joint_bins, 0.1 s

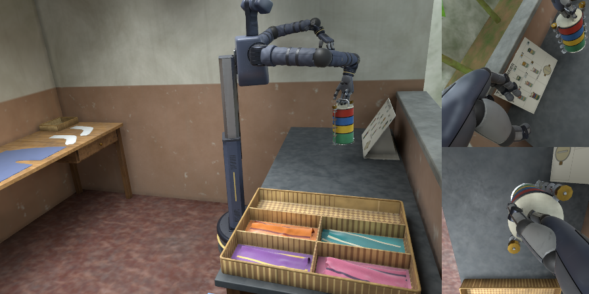R joints 88 37 -98 84 95 -102 15, 463 -246 1168, -73 -46 -51, 43 28 -86, 0, tips 64 95 79, 23 84 106, 5 84 111, -14 82 106, -23 37 54. L joints 115 61 -102 98 116 -63 -21, 541 241 1345, 0 0 -100, -57 82 0, 46, tips 15 -16 124, 23 -77 126, 6 -77 125, -10 -40 66, -22 -39 59. Torso joints 924. Base. Camera -105 -2141 1630, -4 94 -34, 100 1 -8

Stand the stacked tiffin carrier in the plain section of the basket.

128 139 129 134 128 128 129 0 128 128 128 128 128 128 128 128 128 128 128 128 128 128 128 128 128 128 128 128 128 128 122 128 128 128 128 128 128 128 128 128 128 128 128 128 128 128 128 128 128 128
